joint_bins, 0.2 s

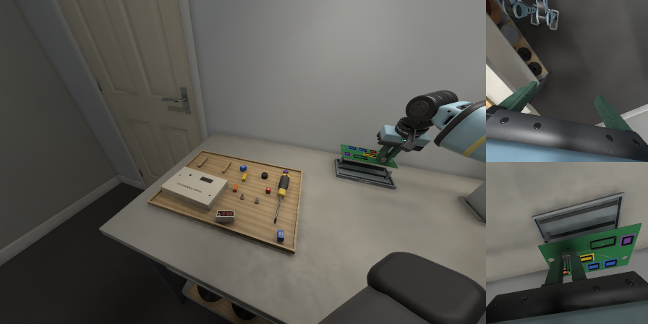R joints 128 90 -88 81 80 -86 37, 436 -705 89, 20 -18 -96, 73 68 2, 14. L joints 140 74 -76 124 114 -114 55, 362 353 209, 0 0 -100, 0 100 0, 110. Torso joints 355. Base. Head -25 36. Camera 211 -37 422, 73 -34 -59, -42 -91 0

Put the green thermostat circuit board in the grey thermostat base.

123 139 126 148 128 133 135 0 128 128 128 128 128 128 128 255 128 128 128 128 128 128
